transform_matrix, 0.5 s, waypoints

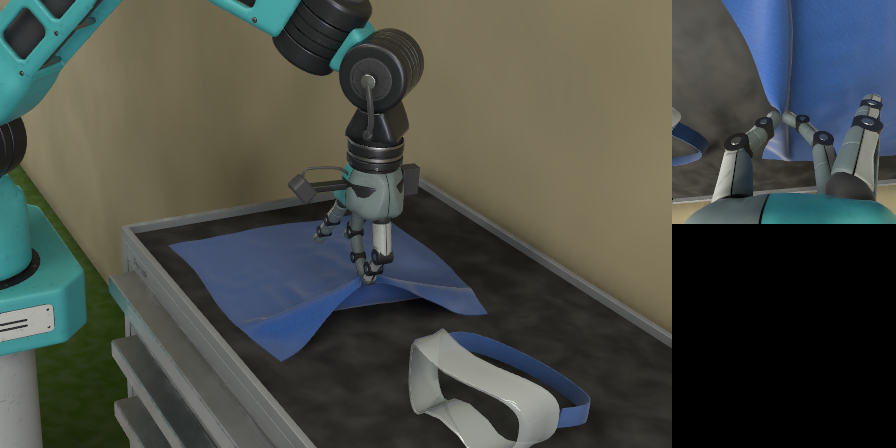R 364 -403 1020, 0 3 -100, 6 100 3, 0, tips 0 -10 122, 19 79 115, 0 4 124, -19 79 115. Camera -180 -1261 1528, 46 79 -41, 87 -49 5
matrix: -0.998 0.061 -0.002 0.364 0.061 0.998 0.026 -0.403 0.004 0.025 -1.000 1.020; gripper: 0.000; thumb: 0.000 -0.010 0.122; index: 0.019 0.079 0.115; middle: 0.000 0.004 0.124; ring: -0.019 0.079 0.115

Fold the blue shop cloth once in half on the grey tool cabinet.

matrix: -0.999 0.052 -0.001 0.366 0.052 0.998 0.024 -0.351 0.002 0.024 -1.000 1.031; thumb: 0.000 -0.003 0.120; middle: 0.000 -0.006 0.119
